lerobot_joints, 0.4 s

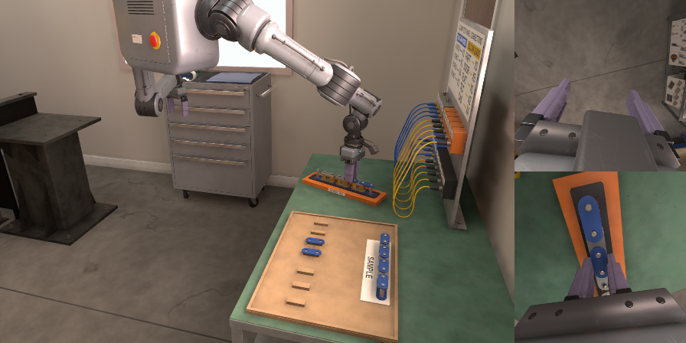R joints 34 53 -55 74 -67 -25 4, 435 -419 905, 0 0 -100, -100 -4 0, 24. L joints 2 5 35 103 10 -107 -44, 361 500 1007, 0 0 -100, 0 -100 0, 94. Torso joints 633. Base. Camera -777 -1092 1539, 66 63 -41, 68 -73 -2
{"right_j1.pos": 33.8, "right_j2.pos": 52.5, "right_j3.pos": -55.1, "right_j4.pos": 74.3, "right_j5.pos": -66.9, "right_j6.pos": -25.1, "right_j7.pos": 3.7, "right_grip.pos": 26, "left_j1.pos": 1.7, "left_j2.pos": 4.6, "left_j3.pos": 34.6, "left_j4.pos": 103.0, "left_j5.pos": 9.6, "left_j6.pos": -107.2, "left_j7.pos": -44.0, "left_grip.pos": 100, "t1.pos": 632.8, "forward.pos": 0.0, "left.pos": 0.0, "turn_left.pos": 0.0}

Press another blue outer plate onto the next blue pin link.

{"right_j1.pos": 33.9, "right_j2.pos": 52.8, "right_j3.pos": -54.9, "right_j4.pos": 74.7, "right_j5.pos": -67.5, "right_j6.pos": -25.1, "right_j7.pos": 4.1, "right_grip.pos": 0, "left_j1.pos": 1.7, "left_j2.pos": 4.6, "left_j3.pos": 34.6, "left_j4.pos": 103.0, "left_j5.pos": 9.6, "left_j6.pos": -107.2, "left_j7.pos": -44.0, "left_grip.pos": 100, "t1.pos": 633.3, "forward.pos": -0.1, "left.pos": 0.1, "turn_left.pos": 0.0}
